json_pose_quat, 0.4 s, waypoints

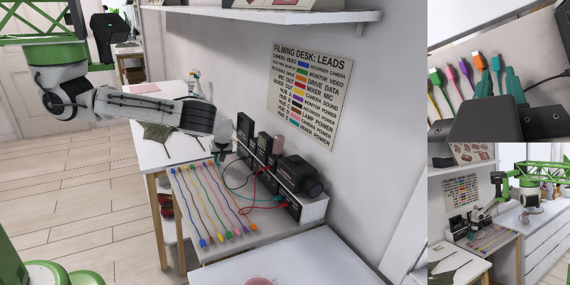R 848 147 847, 7 41 -91, 98 -18 0, 24. Base. Camera 473 -799 1492, 30 82 -48, 94 -35 -1
{"arm": {"position": [0.848, 0.147, 0.847], "rotation": [0.139, -0.751, -0.624, -0.164], "gripper": 0.024}, "base": [0.000, 0.000, 0.000]}

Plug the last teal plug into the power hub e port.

{"arm": {"position": [0.847, 0.155, 0.840], "rotation": [0.136, -0.762, -0.611, -0.166]}}
